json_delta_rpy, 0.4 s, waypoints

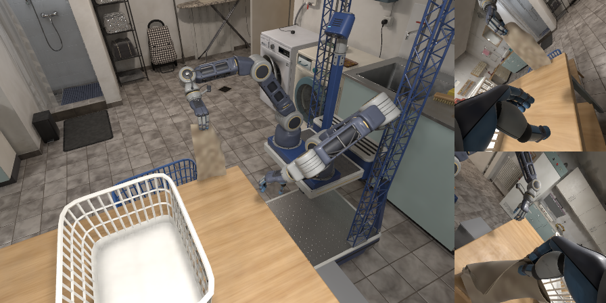R 692 -40 1163, 0 14 -99, 0 99 14, 0, tips 12 32 106, 16 44 106, 2 41 107, -11 39 102. L 565 296 1033, 5 -7 -100, -64 76 -9, 48, tips 13 -9 105, 18 -69 106, 4 -69 106, -10 -70 102. Camera 980 925 1825, -28 -73 -63, -91 41 -6

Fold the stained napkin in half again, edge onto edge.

{"right": {"position": {"x": -0.7, "y": -28.2, "z": 1.9}, "rotation": {"roll": -1.1, "pitch": 0.2, "yaw": 0.3}, "thumb": {"thumb_x": 2.6, "thumb_y": 19.4, "thumb_z": -7.7}, "index": {"index_x": 0.5, "index_y": -12.6, "index_z": -5.2}, "middle": {"middle_x": 1.7, "middle_y": -7.5, "middle_z": -4.0}, "ring": {"ring_x": 0.1, "ring_y": 0.2, "ring_z": 0.4}}, "left": {"position": {"x": 0.0, "y": 0.1, "z": 0.0}, "thumb": {"thumb_x": 0.0, "thumb_y": 0.1, "thumb_z": 0.0}, "index": {"index_x": 0.0, "index_y": -0.2, "index_z": 0.0}, "middle": {"middle_x": 0.0, "middle_y": -0.2, "middle_z": 0.0}, "ring": {"ring_x": 0.0, "ring_y": -0.2, "ring_z": 0.0}}}
